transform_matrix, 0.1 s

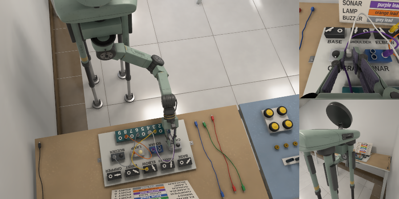R 776 260 66, 74 -4 -67, -4 -100 2, 20. Base. Camera 1098 -32 1533, -38 15 -92, 24 97 6
matrix: 0.666 -0.043 0.745 0.776 -0.014 -0.999 -0.045 0.260 0.746 0.019 -0.666 0.066; gripper: 0.020
base: 0.000 0.000 0.000

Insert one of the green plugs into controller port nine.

matrix: 0.668 -0.043 0.743 0.774 -0.015 -0.999 -0.044 0.260 0.744 0.019 -0.668 0.068; gripper: 0.028
